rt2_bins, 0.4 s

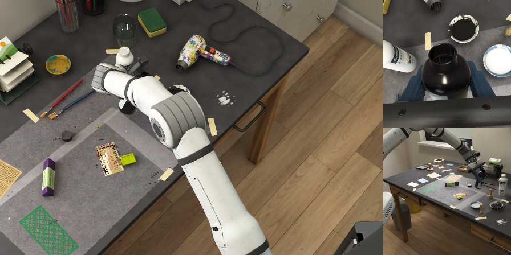R 301 -667 913, -39 -46 -80, -64 76 -12, 52. Camera 326 415 2415, -9 -53 -84, -100 7 6

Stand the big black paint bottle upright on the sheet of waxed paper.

0 164 126 130 101 178 119 148
